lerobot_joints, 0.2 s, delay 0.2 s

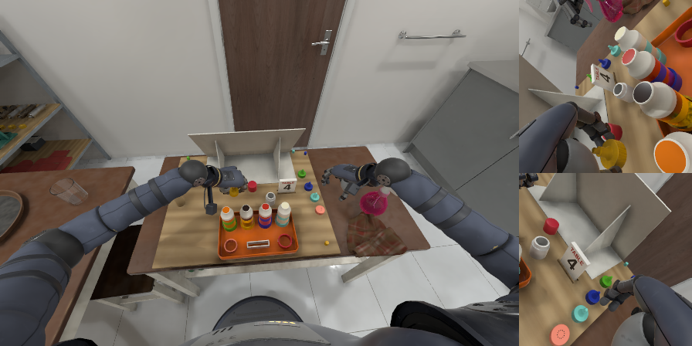R joints 10 60 -21 115 53 -59 11, 480 -300 152, 0 0 -100, 92 39 0, 60, tips 15 9 124, 24 84 126, 7 84 125, -10 40 66, -21 39 59. L joints 47 34 -66 102 51 -54 -20, 528 52 124, 28 9 -96, -28 96 1, 28, tips 15 -24 124, 24 -67 125, 6 -66 125, -10 -41 57, -22 -41 51. Torso joints 745. Base. Camera 126 -7 701, 63 -6 -77, -9 -100 0
{"right_j1.pos": 10.3, "right_j2.pos": 59.5, "right_j3.pos": -20.7, "right_j4.pos": 115.4, "right_j5.pos": 53.0, "right_j6.pos": -59.1, "right_j7.pos": 10.9, "right_grip.pos": 63, "right_thumb_x.pos": 15.2, "right_thumb_y.pos": 8.7, "right_thumb_z.pos": 124.4, "right_index_x.pos": 24.3, "right_index_y.pos": 84.0, "right_index_z.pos": 125.8, "right_middle_x.pos": 6.5, "right_middle_y.pos": 84.3, "right_middle_z.pos": 125.5, "right_ring_x.pos": -9.8, "right_ring_y.pos": 40.2, "right_ring_z.pos": 66.1, "right_little_x.pos": -21.1, "right_little_y.pos": 38.9, "right_little_z.pos": 59.5, "left_j1.pos": 46.8, "left_j2.pos": 34.1, "left_j3.pos": -65.7, "left_j4.pos": 101.5, "left_j5.pos": 50.6, "left_j6.pos": -54.1, "left_j7.pos": -19.7, "left_grip.pos": 29, "left_thumb_x.pos": 15.2, "left_thumb_y.pos": -23.6, "left_thumb_z.pos": 124.1, "left_index_x.pos": 24.0, "left_index_y.pos": -67.1, "left_index_z.pos": 125.4, "left_middle_x.pos": 6.2, "left_middle_y.pos": -65.7, "left_middle_z.pos": 125.0, "left_ring_x.pos": -10.2, "left_ring_y.pos": -41.3, "left_ring_z.pos": 56.6, "left_little_x.pos": -21.7, "left_little_y.pos": -41.4, "left_little_z.pos": 51.2, "t1.pos": 744.8, "forward.pos": 0.0, "left.pos": 0.0, "turn_left.pos": 0.0}

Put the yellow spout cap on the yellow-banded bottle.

{"right_j1.pos": 10.3, "right_j2.pos": 59.5, "right_j3.pos": -20.7, "right_j4.pos": 115.3, "right_j5.pos": 52.9, "right_j6.pos": -59.1, "right_j7.pos": 10.8, "right_grip.pos": 63, "right_thumb_x.pos": 15.2, "right_thumb_y.pos": 8.8, "right_thumb_z.pos": 124.4, "right_index_x.pos": 24.2, "right_index_y.pos": 84.7, "right_index_z.pos": 125.8, "right_middle_x.pos": 6.5, "right_middle_y.pos": 84.5, "right_middle_z.pos": 125.5, "right_ring_x.pos": -9.9, "right_ring_y.pos": 40.5, "right_ring_z.pos": 65.5, "right_little_x.pos": -20.9, "right_little_y.pos": 38.9, "right_little_z.pos": 59.5, "left_j1.pos": 42.0, "left_j2.pos": 26.1, "left_j3.pos": -63.4, "left_j4.pos": 120.0, "left_j5.pos": 23.4, "left_j6.pos": -81.8, "left_j7.pos": 17.8, "left_grip.pos": 14, "left_thumb_x.pos": 17.9, "left_thumb_y.pos": -45.6, "left_thumb_z.pos": 118.1, "left_index_x.pos": 22.1, "left_index_y.pos": -55.1, "left_index_z.pos": 122.5, "left_middle_x.pos": 6.0, "left_middle_y.pos": -56.1, "left_middle_z.pos": 121.1, "left_ring_x.pos": -10.2, "left_ring_y.pos": -43.3, "left_ring_z.pos": 55.6, "left_little_x.pos": -21.1, "left_little_y.pos": -40.6, "left_little_z.pos": 51.9, "t1.pos": 745.2, "forward.pos": -0.2, "left.pos": 0.0, "turn_left.pos": 0.0}
